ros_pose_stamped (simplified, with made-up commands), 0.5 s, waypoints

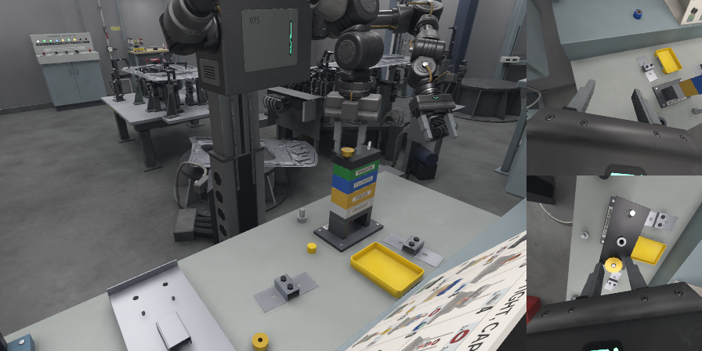R 532 -116 255, 0 0 -100, 88 48 0, 38. L 582 235 218, 62 -36 -70, -50 -86 0, 66. Base. Camera 953 -681 528, -71 54 -45, 61 79 -2
right_pose: {position: {x: 0.5322, y: -0.1157, z: 0.2553}, orientation: {x: -0.510, y: -0.860, z: 0.000, w: 0.000}}
right_gripper: {position: 0.0382}
left_pose: {position: {x: 0.5821, y: 0.2349, z: 0.2175}, orientation: {x: 0.891, y: -0.240, z: 0.372, w: 0.100}}
left_gripper: {position: 0.0660}
base: {forward: 0.0000, left: 0.0000, turn_left: 0.000}

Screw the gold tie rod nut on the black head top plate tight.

right_pose: {position: {x: 0.5321, y: -0.1145, z: 0.2495}, orientation: {x: -0.221, y: -0.975, z: 0.000, w: -0.002}}
right_gripper: {position: 0.0134}
left_pose: {position: {x: 0.5819, y: 0.2351, z: 0.2176}, orientation: {x: 0.891, y: -0.241, z: 0.373, w: 0.101}}
